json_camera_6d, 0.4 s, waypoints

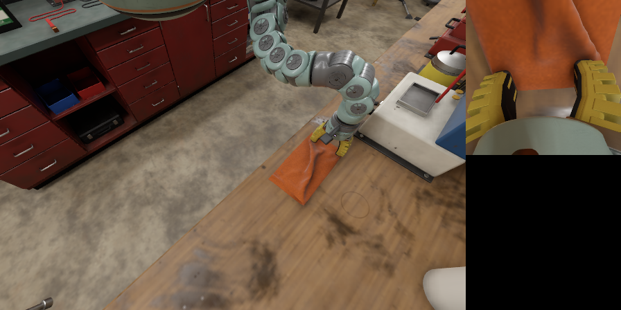R 301 -35 620, -1 53 85, -78 -53 33, 59. Camera 522, 0 -52 -85
{"arm": {"position": [0.301, -0.035, 0.620], "rotation": [-0.624, 0.662, -0.416, -0.782, -0.532, 0.325], "gripper": 0.059}}

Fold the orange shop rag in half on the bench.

{"arm": {"position": [0.298, -0.037, 0.620], "rotation": [-0.624, 0.663, -0.412, -0.781, -0.538, 0.318], "gripper": 0.055}}
